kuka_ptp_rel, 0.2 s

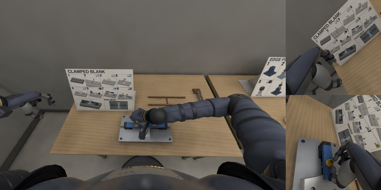R joints 61 31 -102 121 27 -54 50, 356 28 81, -1 2 -100, 55 83 1, 7, tips 15 31 106, 18 62 108, 7 44 72, -10 41 63, -22 41 57. L joints 99 116 -99 132 82 -55 8, 352 429 272, 0 0 -100, -98 18 0, 49, tips 15 -15 124, 24 -78 125, 6 -79 125, -10 -40 66, -21 -39 60. Torso joints 838. Base. Camera 125 -2 680, 59 -1 -80, -1 -100 0

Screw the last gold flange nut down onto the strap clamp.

R: PTP_REL {A1 0.06, A2 0.13, A3 -0.01, A4 -0.15, A5 0.18, A6 0.30, A7 -0.14}
R: GRIP(9.1)
R: SET_thumb({thumb_x -6.4, thumb_y -0.6, thumb_z 0.2})
R: SET_index({index_x 6.0, index_y -0.9, index_z -0.1})
L: PTP_REL {A1 -0.02, A2 -0.33, A3 -0.02, A4 -0.02, A5 -0.21, A6 -0.05, A7 0.37}
L: GRIP(49.1)
